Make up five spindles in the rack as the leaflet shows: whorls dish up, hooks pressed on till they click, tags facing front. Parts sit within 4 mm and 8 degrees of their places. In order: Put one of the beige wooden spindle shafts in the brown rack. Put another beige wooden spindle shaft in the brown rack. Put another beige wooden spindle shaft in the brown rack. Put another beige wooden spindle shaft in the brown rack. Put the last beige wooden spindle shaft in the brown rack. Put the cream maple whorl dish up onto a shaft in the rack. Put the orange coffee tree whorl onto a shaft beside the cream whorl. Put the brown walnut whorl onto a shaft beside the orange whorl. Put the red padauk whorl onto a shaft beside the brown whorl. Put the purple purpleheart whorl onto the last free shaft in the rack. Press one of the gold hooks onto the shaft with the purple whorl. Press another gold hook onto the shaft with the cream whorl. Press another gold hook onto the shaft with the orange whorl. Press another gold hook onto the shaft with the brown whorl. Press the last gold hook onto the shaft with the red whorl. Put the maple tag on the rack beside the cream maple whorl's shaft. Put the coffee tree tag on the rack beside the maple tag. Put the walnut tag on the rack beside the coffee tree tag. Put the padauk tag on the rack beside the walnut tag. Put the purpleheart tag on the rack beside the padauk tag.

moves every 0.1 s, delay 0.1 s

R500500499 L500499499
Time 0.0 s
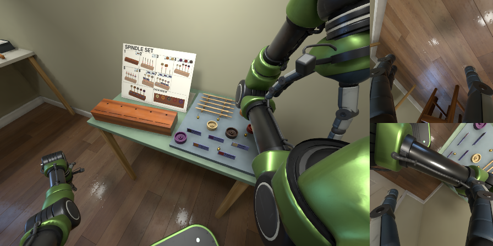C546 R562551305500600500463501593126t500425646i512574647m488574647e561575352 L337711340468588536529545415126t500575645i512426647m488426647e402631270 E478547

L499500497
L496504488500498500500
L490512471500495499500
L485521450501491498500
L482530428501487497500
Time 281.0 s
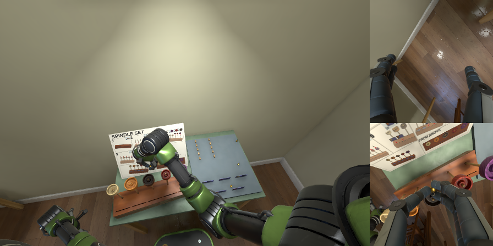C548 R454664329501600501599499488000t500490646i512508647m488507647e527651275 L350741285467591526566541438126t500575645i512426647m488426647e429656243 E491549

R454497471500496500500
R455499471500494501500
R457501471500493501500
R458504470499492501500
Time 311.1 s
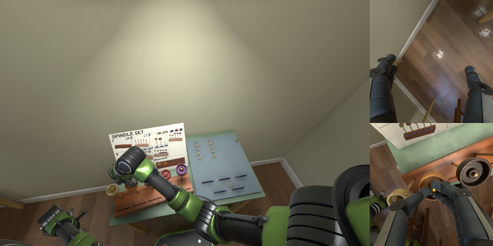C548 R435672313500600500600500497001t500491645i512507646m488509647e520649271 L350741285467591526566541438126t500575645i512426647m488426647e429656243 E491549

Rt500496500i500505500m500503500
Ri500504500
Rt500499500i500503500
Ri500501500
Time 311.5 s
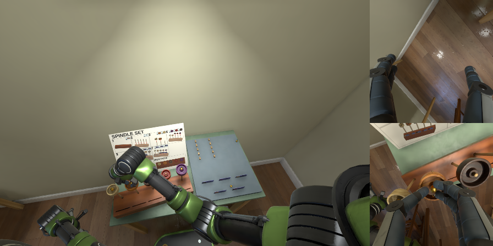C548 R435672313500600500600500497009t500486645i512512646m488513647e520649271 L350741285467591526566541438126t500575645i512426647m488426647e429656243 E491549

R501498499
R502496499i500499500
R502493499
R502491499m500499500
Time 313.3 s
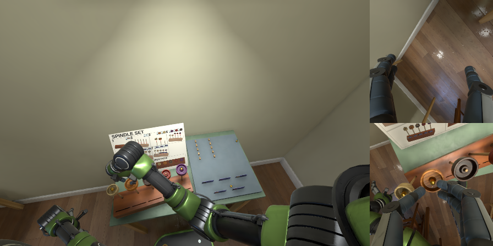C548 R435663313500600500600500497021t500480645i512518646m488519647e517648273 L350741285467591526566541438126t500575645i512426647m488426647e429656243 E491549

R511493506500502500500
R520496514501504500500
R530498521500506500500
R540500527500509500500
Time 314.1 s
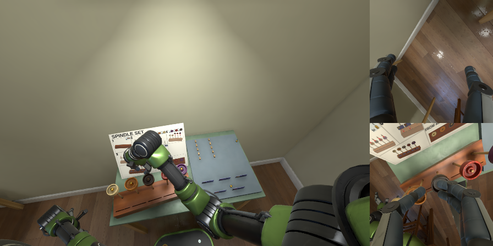C548 R452660326499600500599501484021t500480645i512519646m488519647e525650275 L350741285467591526566541438126t500575645i512426647m488426647e429656243 E491549

R550509533501513499500
R551508534501513500500
R551508535501513500500
R551509534500513500500
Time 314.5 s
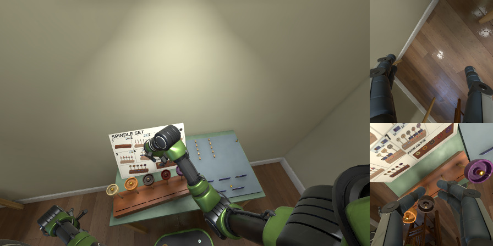C548 R469663337500600500595500469021t500480645i512519646m488519647e533652274 L350741285467591526566541438126t500575645i512426647m488426647e429656243 E491549

R551510533500513499500
R552512532500511499500
R552513531500510499500
R553514530501509500500
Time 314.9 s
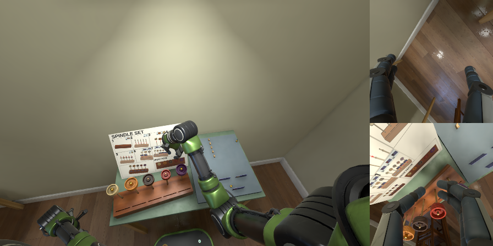C548 R486667349500600500589500455021t500480645i512519646m488519647e538653275 L350741285467591526566541438126t500575645i512426647m488426647e429656243 E491549

R553515530501508500500
R554515528501507500500
R554516527500506499500
R553517525500506499500
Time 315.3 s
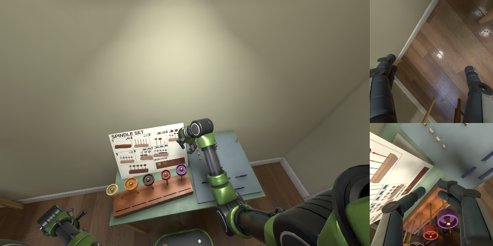C548 R504672359499600500585501447021t500480645i512519646m488519647e543653275 L350741285467591526566541438126t500575645i512426647m488426647e429656243 E491549

R553517525501506500500
R553516525501506500500
R553515525501506500500
R554515526500506499500
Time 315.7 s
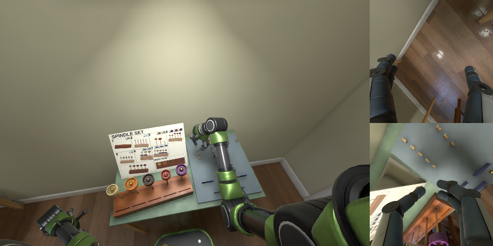C548 R522678368499600500581501441021t500480645i512519646m488519647e548653277 L350741285467591526566541438126t500575645i512426647m488426647e429656243 E491549

R553516526500506499500
R553516526500506499500
R552517525501506500500
R552517524501506500500
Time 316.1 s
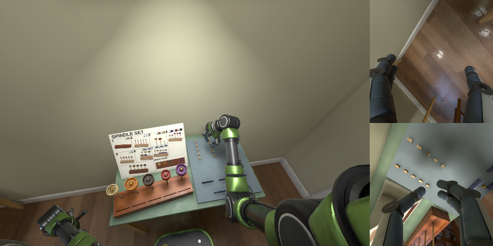C548 R540684377500600499576500435021t500480645i512519646m488519647e552651282 L350741285467591526566541438126t500575645i512426647m488426647e429656243 E491549

R552517524501506500500
R553516525501506499500
R554516525501506499500
R553515525500506499500
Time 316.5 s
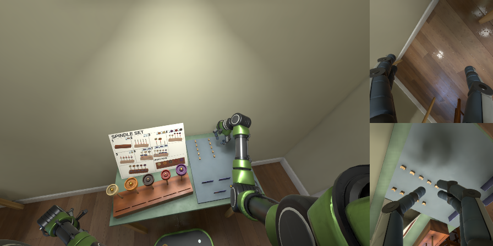C548 R558690385499600500571500430021t500480645i512519646m488519647e557649289 L350741284467591526566542438126t500575645i512426647m488426647e429656243 E491549

R553516526500506500500
R553516526501506500500
R553516525501506500500
R550518524501505499500
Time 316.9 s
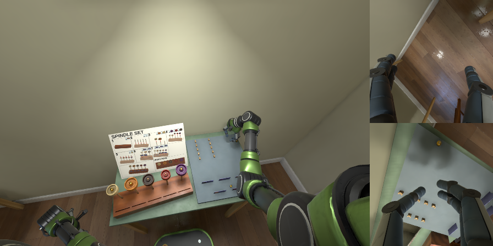C548 R576696394499600499566500425021t500480645i512519646m488519647e565643298 L349741284467591526566541438126t500575645i512426647m488426647e429656243 E491549

R544521522501505499500
R531528516
R517532509
R506528503
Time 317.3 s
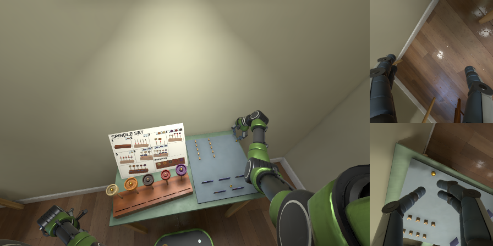C548 R592703402500600500562500421021t500480645i512519646m488519647e572635308 L349741284467591526566542438126t500575645i512426647m488426647e429656243 E491549

R502520500
R500510499
R500504499500501500500
hold
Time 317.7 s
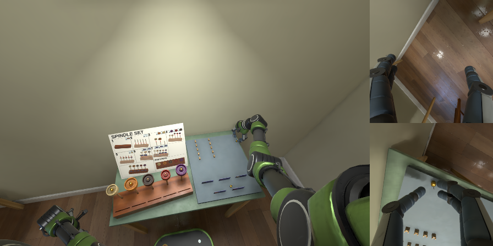C548 R594711403500600500561500421021t500480645i512519646m488519647e574631311 L349741284467591526566542438126t500575645i512426647m488426647e429656243 E491549

hold
hold
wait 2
R499498498
R498498499
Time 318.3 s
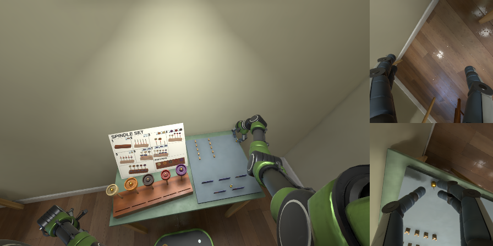C548 R594712403500600500561500421021t500480645i512519646m488519647e574631312 L349741284467591526566542438126t500575645i512426647m488426647e429656243 E491549

hold
R499499499
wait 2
R500500498
R501502497
R501504497
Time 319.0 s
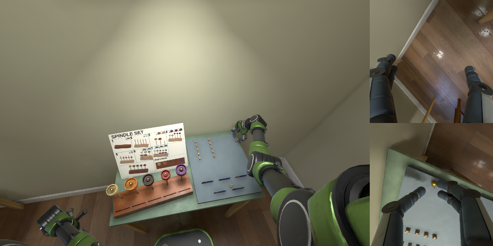C548 R593712403500600500561500421021t500480645i512519646m488519647e574631311 L349741284467591526566542438126t500575645i512426647m488426647e429656243 E491549

R501506498
R500506499
R500506499
R500506499
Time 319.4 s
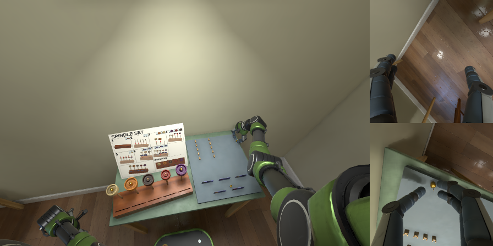C548 R594714403500600500561500421021t500480645i512519646m488519647e575631312 L349741284467591526566542438126t500575645i512426647m488426647e429656243 E491549

R500505499
R500504499
R500503499
R500502499
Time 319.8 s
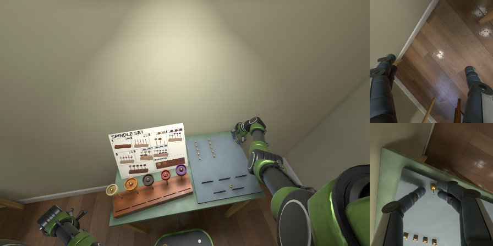C548 R594716402500600500561500421021t500480645i512519646m488519647e575629313 L349741284467591526566542438126t500575645i512426647m488426647e429656243 E491549

R500501499
R500501499
R500501499
R500501499
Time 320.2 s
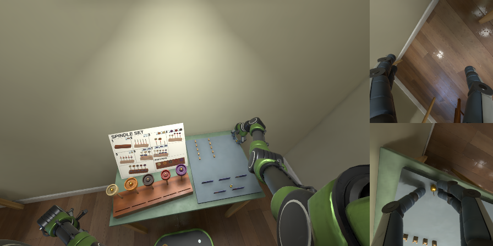C548 R594717403500600500561500421021t500480645i512519646m488519647e575629314 L349741284467591526566542438126t500575645i512426647m488426647e429656243 E491549

hold
R500501499
hold
R499501499
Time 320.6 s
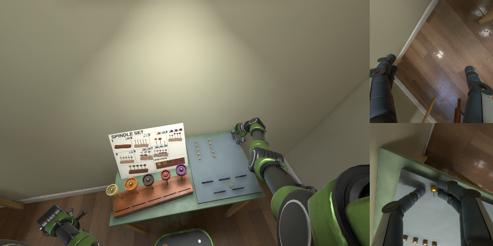C548 R594718403500600500561500421021t500480645i512519646m488519647e576628314 L349741284467591526566542438126t500575645i512426647m488426647e429656243 E491549

R500499499
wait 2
Rt500499500
hold
Rt500498501
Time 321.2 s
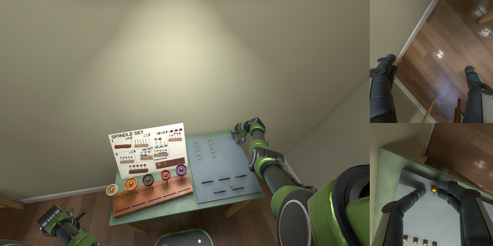C548 R594718403500600500561500421021t500480645i512519646m488519646e576628314 L349741284467591526566542438126t500575645i512426647m488426647e429656243 E491549

R499499498t500504500i500496500m500495500
hold
R500499497t500505500i500496500m500495500
Rt500504500i500496500m500495500
Rt500504500i500496500m500495500
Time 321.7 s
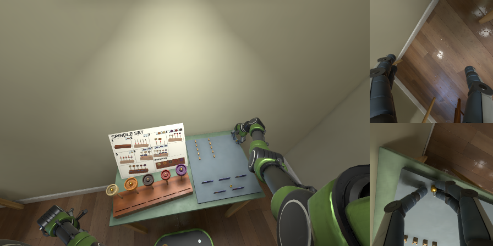C548 R594718403500600500561500421013t500484645i512515646m488514647e575628314 L349741284467591526566542438126t500575645i512426647m488426647e429656243 E491549

Rt500505500i500496500m500495500
Rt500505500i500496500m500495500
Rt500505500i500496500m500495500
Rt500501500i500495500m500495500
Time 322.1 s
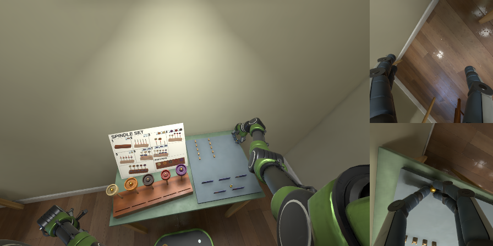C548 R594718402500600500561500421003t500489646i512511647m488509647e575629314 L349741284467591526566542438126t500575645i512426647m488426647e429656243 E491549

Rt500502499i500499499m500499499
Rt500503498i500498498m500498498
Rt500504498i500499499m500499499
Rt500504499i500497499m500497499
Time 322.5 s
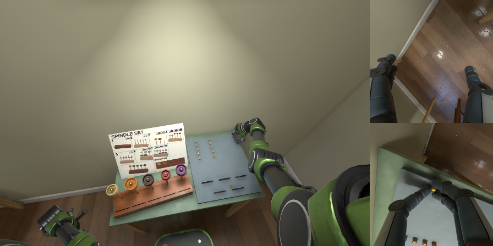C548 R594718402500600500561500421001t500490645i512510646m488507646e575629314 L349741284467591526566541438126t500575645i512426647m488426647e429656243 E491549

hold
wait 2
R499497499
R500496499
R500493499
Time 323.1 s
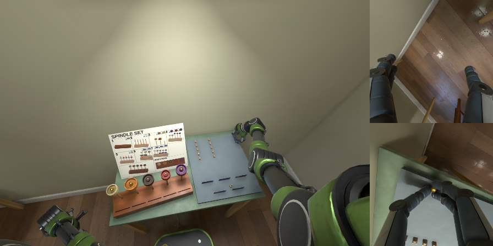C548 R594717402500600500561500421000t500491645i512510646m488507646e575629314 L349741284467591526566542438126t500575645i512426647m488426647e429656243 E491549

R500489498
R499482498
R497474497501499500500
R489470493500498500500
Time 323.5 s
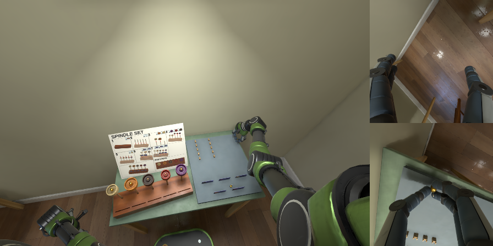C548 R594713402500600500561500421000t500491645i512510646m488507646e575631312 L349741284467591526566542438126t500575645i512426647m488426647e429656243 E491549

R480469487500497500500
R469472481500495500500
R462475477500494500500
R458478475499493500500
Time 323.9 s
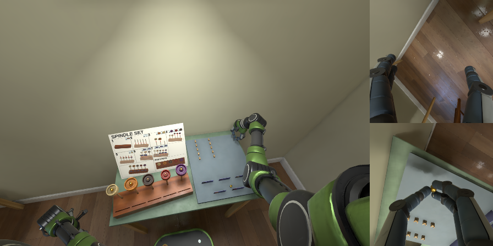C548 R586703398500600501564501423000t500491645i512510646m488507646e570638304 L349741284467591526566542438126t500575645i512426647m488426647e429656243 E491549

R456480475499493500500
R457481475499493500500
R456481475500493501500
R456480475500493501500
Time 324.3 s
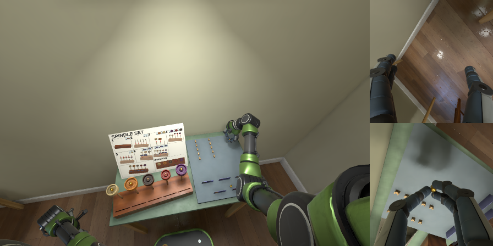C548 R572696390501600500570500429000t500491645i512510646m488507646e563645295 L349741284467591526566541438126t500575645i512426647m488426647e429656243 E491549

R456480474500493500500
R456480474499493500500
R457480474499493500500
R457480475499493501500
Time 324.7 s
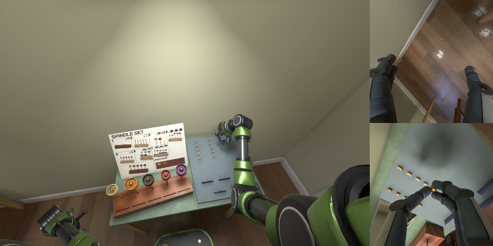C548 R556690382501600501576500435000t500491645i512510646m488507646e557650287 L349741284467591526566541438126t500575645i512426647m488426647e429656243 E491549

R457481475499493501500
R458480475500493501500
R458479474500493500500
R457479473500493500500
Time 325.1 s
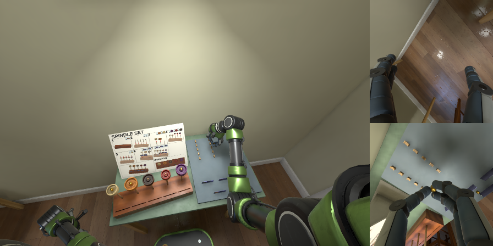C548 R541683374500600500581500441000t500491645i512510646m488507646e553652281 L350741284467591526566541438126t500575645i512426647m488426647e429656243 E491549

R456479473499493500500
R456479474499493500500
R456479474499493501500
R455479474500493501500
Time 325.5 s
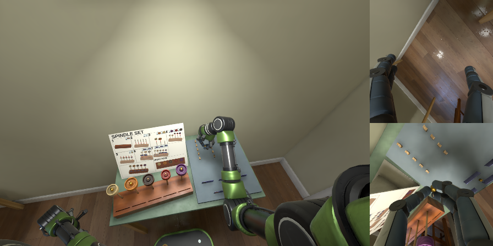C548 R526676365501600500586499448000t500491645i512510646m488507646e549653277 L350741285467591526566541438126t500575645i512426647m488426647e429656243 E491549

R455480474500493501500
R456482474500494500500
R457484474499494500500
R457484473499495500500
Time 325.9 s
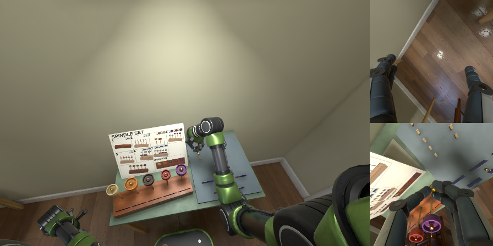C548 R510669357501600501589499455000t500491645i512510646m488507646e545654275 L350741285467591526566541438126t500575645i512426647m488426647e429656243 E491549

R457483473500495501500
R457483473500495501500
R457484473500495501500
R458487471500494500500
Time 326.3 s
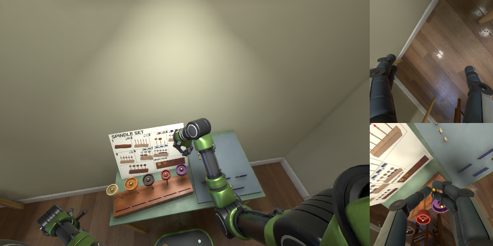C548 R495664348501600500592499461000t500491645i512510646m488507646e542654274 L350741285467591526566541438126t500575645i512426647m488426647e429656243 E491549

R460490470500494500500
R461495467500493500500
R462499465499493501500
R463503464499493501500
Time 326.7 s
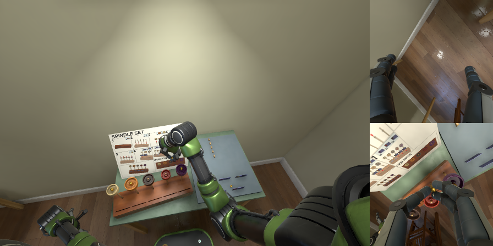C548 R481661338501600501595499468000t500491645i512510646m488507646e537653273 L350741285467591526566541438126t500575645i512426647m488426647e429656243 E491549

R464506463500492501500
R465508463500492501500
R467509464500492501500
R471508467500493501500
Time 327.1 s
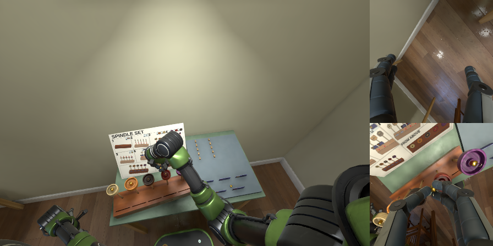C548 R468663326501600501597499477000t500491645i512510646m488507646e535654269 L350741285467591526566541438126t500575645i512426647m488426647e429656243 E491549

R476506473500494501500
R484504480500496501500
R490502488
R496501493
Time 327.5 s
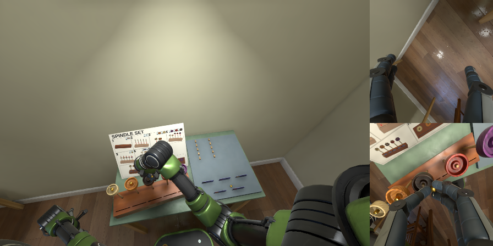C548 R459665318500600501599500483000t500491645i512510646m488507646e534654267 L350741285467591526566541438126t500575645i512426647m488426647e429656243 E491549

hold
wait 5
R502499500
R503499500
hold
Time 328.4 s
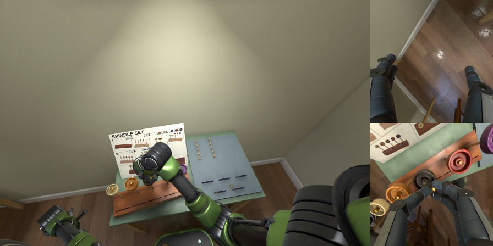C548 R459666317500600500599500483000t500491645i512510646m488507646e534654266 L350741285467591526566541438126t500575645i512426647m488426647e429656243 E491549

hold
hold
R499500499
R497501500
R494503501
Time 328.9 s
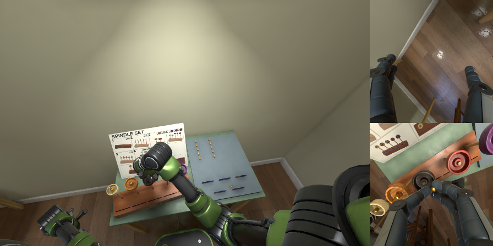C548 R459666317500600500599500483000t500491645i512510646m488507646e534654266 L350741285467591526566541438126t500575645i512426647m488426647e429656243 E491549

R492505502
R491506503
R490506503
R493505502
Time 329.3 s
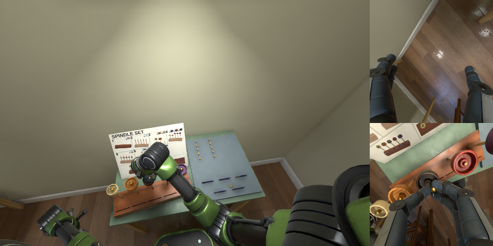C548 R456667318500600500599500483000t500491645i512510646m488507646e532654267 L350741285467591526566541438126t500575645i512426647m488426647e429656243 E491549

R496504501
R499502500
hold
hold
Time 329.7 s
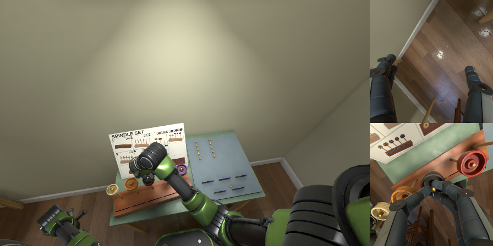C548 R454669318500600500599500483000t500491645i512510646m488507646e531653267 L350741285467591526566541438126t500575645i512426647m488426647e429656243 E491549

hold
R501500499
R501501499
R501502500
R501502500
R501502500
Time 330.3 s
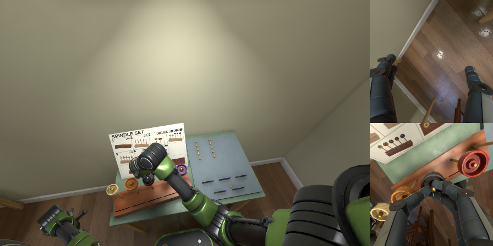C548 R454670319500600500599500483000t500491645i512510646m488507646e531653267 L350741285467591526566541438126t500575645i512426647m488426647e429656243 E491549

R501502499
hold
R502501499
R502501499
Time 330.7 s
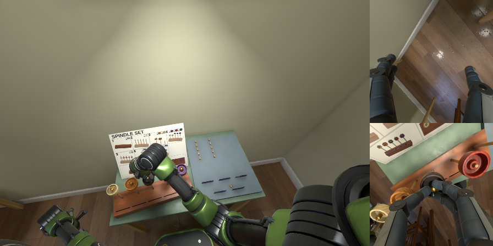C548 R454670319500600500599500483000t500491645i512510646m488507646e532653267 L350741285467591526566541438126t500575645i512426647m488426647e429656243 E491549

R502502500
R501502500
R501502499
R501502499
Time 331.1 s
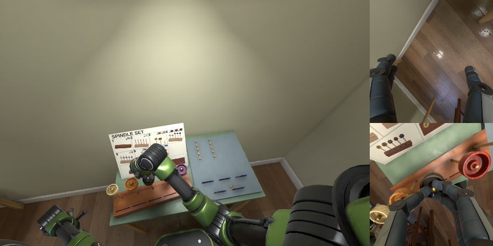C548 R454671319500600500599500483000t500491645i512510646m488507646e532653267 L350741285467591526566541438126t500575645i512426647m488426647e429656243 E491549

R501502499
R501502499
R501502499
R501499499
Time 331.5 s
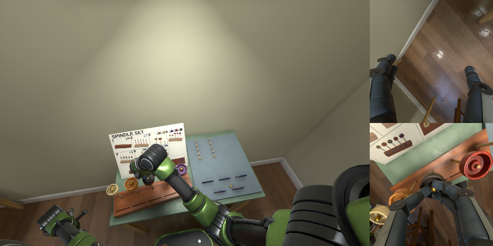C548 R454672319500600501599500483000t500491645i512510646m488506646e532654267 L350741285467591526566541438126t500575645i512426647m488426647e429656243 E491549

hold
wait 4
R501498499
hold
R501497500
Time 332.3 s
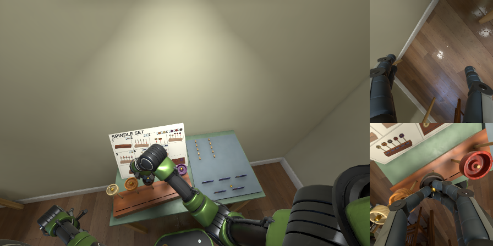C548 R454672319500600500599500483000t500491645i512510646m488506646e532654267 L350741285467591526566541438126t500575645i512426647m488426647e429656243 E491549

R502496500
hold
hold
R501499499
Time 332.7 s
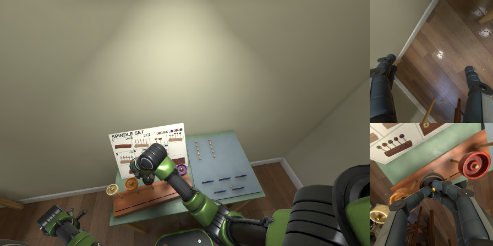C548 R454671319500600500599500483000t500491645i512510646m488506646e532653267 L350741285467591526566541438126t500575645i512426647m488426647e429656243 E491549

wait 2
R501500499
R501501499
R501502499
R500502499
hold
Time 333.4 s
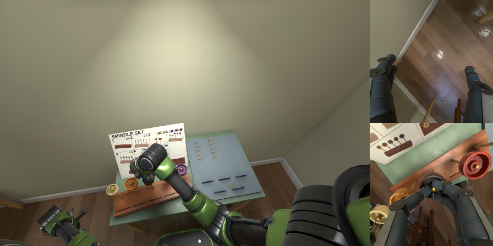C548 R454671319500600500599500483000t500491645i512510646m488506646e532653267 L350741285467591526566541438126t500575645i512426647m488426647e429656243 E491549

hold
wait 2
Rt500501499i500498500m500500499
Rt500498500i500501500m500503500
Rt500496500i500502500m500506500
